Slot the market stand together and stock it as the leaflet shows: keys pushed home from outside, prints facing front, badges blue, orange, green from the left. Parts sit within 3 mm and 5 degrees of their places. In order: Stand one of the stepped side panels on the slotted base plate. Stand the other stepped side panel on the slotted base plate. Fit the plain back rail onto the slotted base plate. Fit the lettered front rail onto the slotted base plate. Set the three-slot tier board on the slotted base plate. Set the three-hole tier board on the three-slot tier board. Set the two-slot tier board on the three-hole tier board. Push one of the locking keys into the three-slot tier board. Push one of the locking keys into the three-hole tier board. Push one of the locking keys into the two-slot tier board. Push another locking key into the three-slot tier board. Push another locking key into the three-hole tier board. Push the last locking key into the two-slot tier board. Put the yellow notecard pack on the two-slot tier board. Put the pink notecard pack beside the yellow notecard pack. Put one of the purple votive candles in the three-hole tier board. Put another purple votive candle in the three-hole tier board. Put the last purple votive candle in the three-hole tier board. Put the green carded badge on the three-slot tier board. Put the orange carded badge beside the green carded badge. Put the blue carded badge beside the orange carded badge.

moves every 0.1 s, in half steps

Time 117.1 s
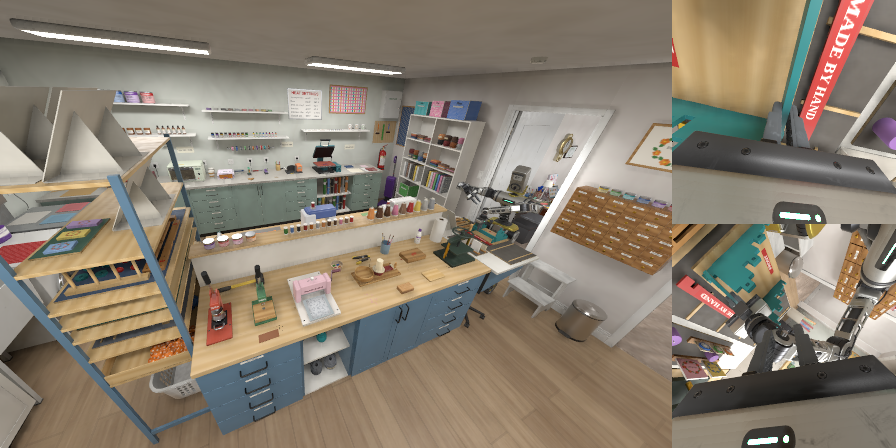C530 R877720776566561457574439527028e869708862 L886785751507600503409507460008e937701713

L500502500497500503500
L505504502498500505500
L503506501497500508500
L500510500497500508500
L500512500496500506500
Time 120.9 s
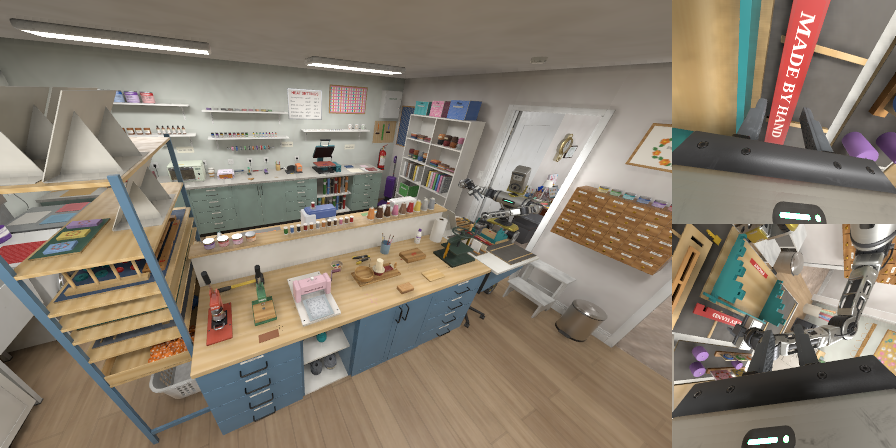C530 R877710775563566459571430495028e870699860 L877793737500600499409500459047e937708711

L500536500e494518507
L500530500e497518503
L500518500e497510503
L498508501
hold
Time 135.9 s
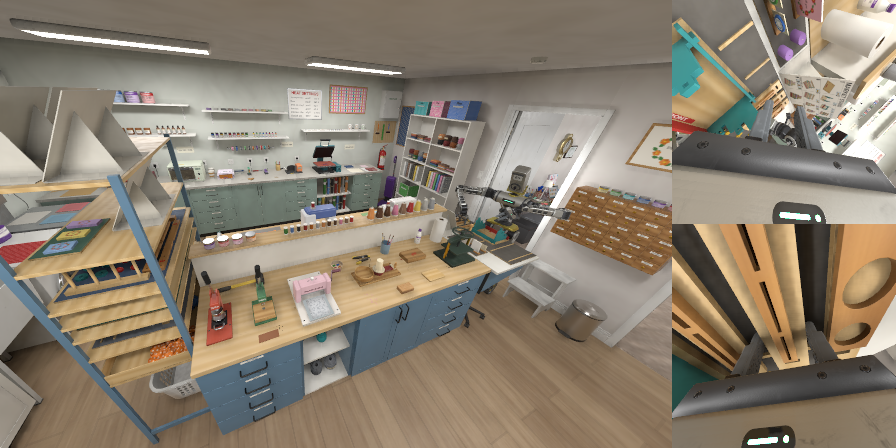C530 R875798807528595513460500591056e870717865 L891732717439571536429431515030e994696676

R500484500500500500490
R500468500
R499464498
R499470498
R500482500
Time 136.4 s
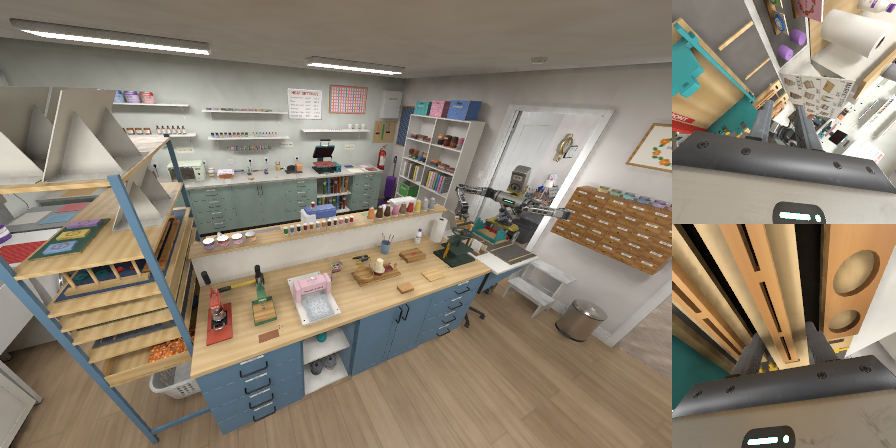C530 R875792807529595513460500591056e871715867 L891732717439571536429431515030e994696676

hold
hold
hold
R508474494501486502500
R518446486502472504500
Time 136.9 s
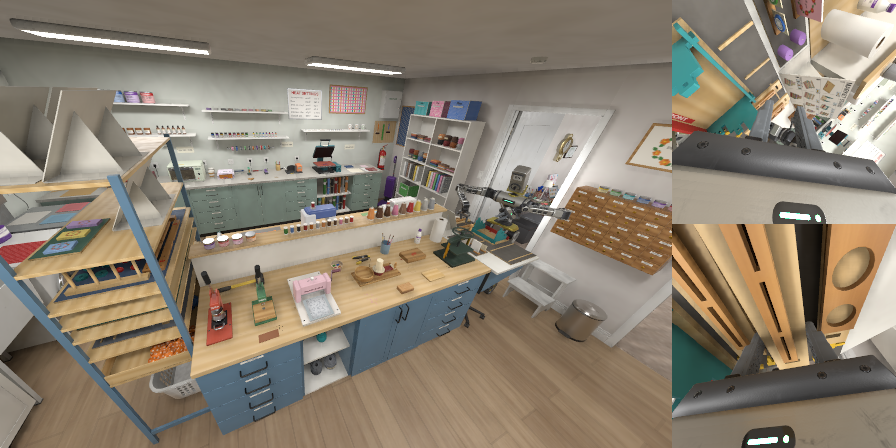C530 R876787806527595515453499588056e871714867 L891732717439571536429432515030e994696676

R525422478501460506500e494460476
R533410475502452505500
R536400473502446505500
R535400471502444505500
R542412466502444505500
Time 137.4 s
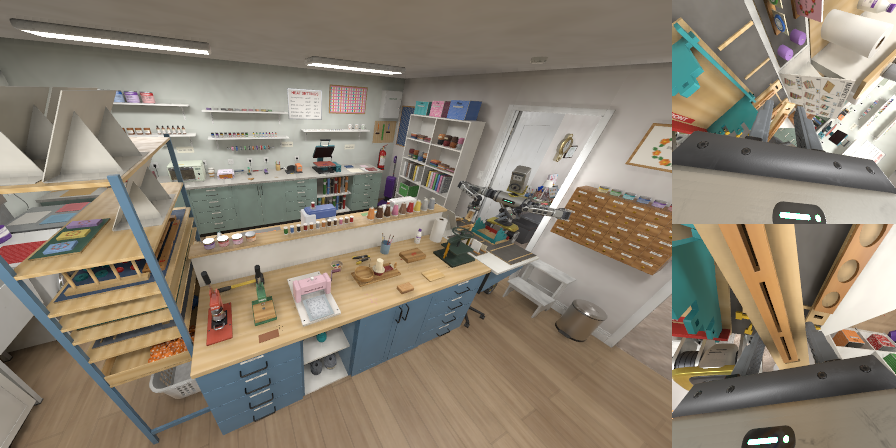C530 R884764800513596525421495561056e869702857 L891732717439571536429431515030e994696676

R549426458503442507500e498452426
R559450450503442507500e501452414
R569474443502442505500e506464399
R577498437502444505500e513478385
R581514431501444506500e520490377
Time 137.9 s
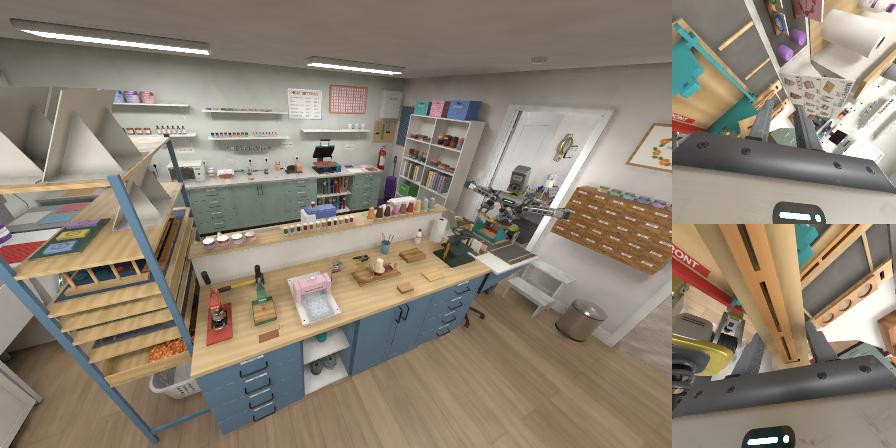C530 R903754784489595529401487505056e870691832 L891732717439571536429432515030e994696676

R582522429501446506500e532496374
R580526429500446504500e544500378
R576540436502452504500
R563556446502460504500
R537574466499474503500
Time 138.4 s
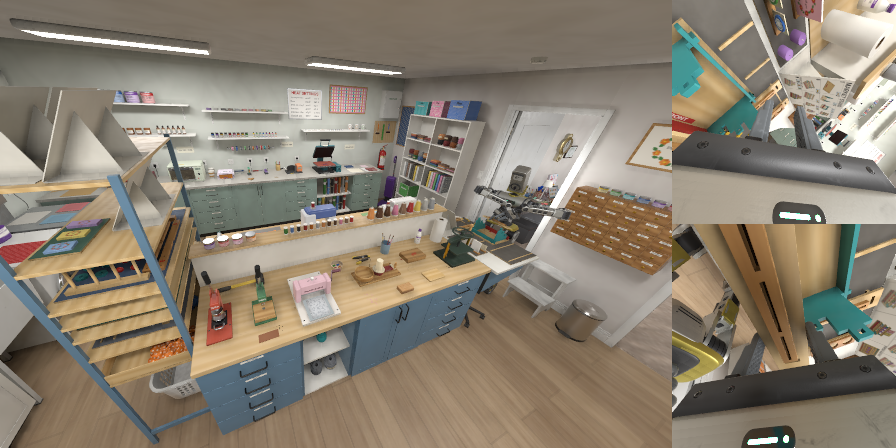C530 R922763768473594523408483464056e882694799 L891732716439571536429431515030e994696676

R512582488
R499570498
R498548501
R500524500
R500508500
